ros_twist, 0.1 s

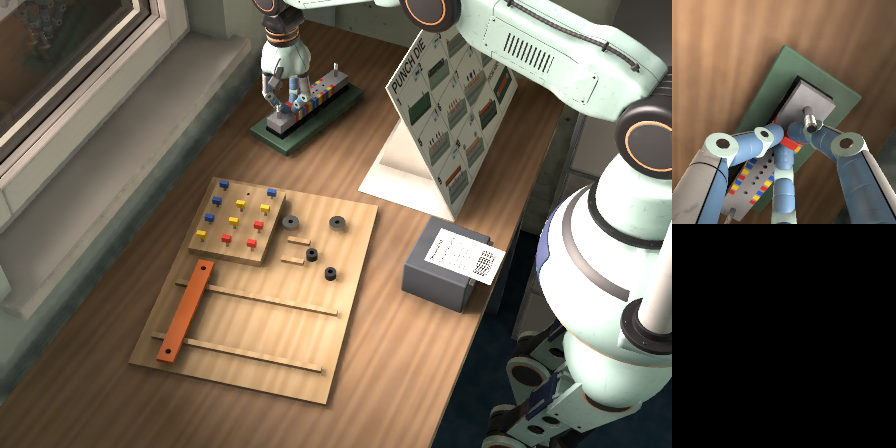R 646 -155 69, -9 2 -100, 96 -27 -10, 7, tips 0 -9 146, 11 6 147, -11 6 147. Base. Camera 85 963 1149, 25 -61 -75, -92 -40 1

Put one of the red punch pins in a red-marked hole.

twist: {linear: {x: 0.000, y: 0.000, z: 0.000}, angular: {x: 0.00, y: 0.00, z: 0.00}}
gripper: {position: 0.013}
thumb: {thumb_x: 0.000, thumb_y: -0.022, thumb_z: 0.002}
index: {index_x: 0.023, index_y: 0.016, index_z: 0.001}
middle: {middle_x: -0.020, middle_y: 0.007, middle_z: 0.002}
cmd_vel: {linear: {x: 0.000, y: 0.000}, angular: {z: 0.00}}
